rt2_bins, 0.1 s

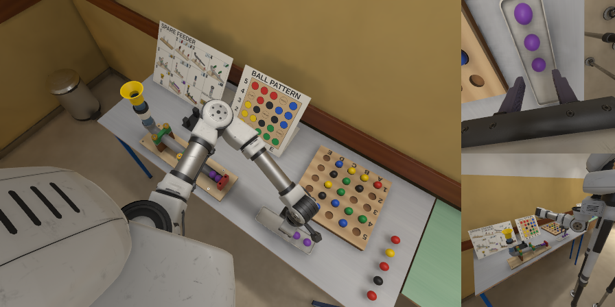R 439 -349 838, 0 0 -100, -93 36 0, 46. Base. Camera 206 -206 1770, 44 13 -89, 27 -96 -1

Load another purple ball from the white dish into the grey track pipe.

0 128 127 122 128 128 128 148 128 128 128
